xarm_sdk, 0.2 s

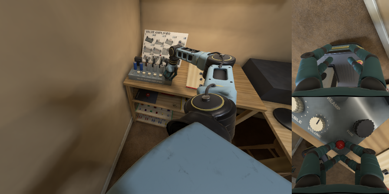R 390 -647 890, 0 -1 -100, -32 -95 0, 20, tips 18 -18 130, 19 18 131, -19 6 127, -19 -6 127. L 51 316 418, -10 0 -99, 98 -17 -10, 40, tips 19 28 131, 19 -28 131, -19 -28 131, -19 27 131. Base. Head -47 50. Camera 104 -58 1399, 44 -47 -77, -73 -68 0
right.set_servo_cartesian([390.0, -646.8, 889.9, 179.7, -0.2, -18.5])
right.set_gripper_position(151)
right.move_thumb(18.0, -18.2, 130.3)
right.move_index(18.6, 17.8, 130.6)
right.move_middle(-18.6, 5.6, 126.7)
right.move_ring(-18.6, -5.6, 126.6)
left.set_servo_cartesian([50.8, 315.6, 418.1, -174.3, 0.9, 80.1])
left.set_gripper_position(306)
left.move_thumb(18.6, 28.0, 131.3)
left.move_index(18.6, -28.3, 131.3)
left.move_middle(-18.6, -27.6, 131.4)
left.move_ring(-18.6, 27.5, 131.4)
base.move(0.0, 0.0, 0.0)
head.move(-47.1, 50.1)

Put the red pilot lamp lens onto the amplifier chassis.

right.set_servo_cartesian([394.8, -638.6, 889.8, 179.7, -0.2, -49.5])
right.set_gripper_position(37)
right.move_thumb(18.1, -1.9, 124.5)
right.move_index(18.6, -7.2, 119.5)
right.move_middle(-18.6, -5.6, 121.0)
right.move_ring(-18.6, 5.6, 120.9)
left.set_servo_cartesian([50.6, 315.7, 418.1, -174.3, 0.9, 80.1])
left.set_gripper_position(305)
left.move_thumb(18.6, 28.2, 131.3)
left.move_index(18.6, -27.9, 131.6)
left.move_middle(-18.6, -28.1, 131.6)
left.move_ring(-18.6, 28.0, 131.7)
base.move(0.0, -0.1, 0.0)
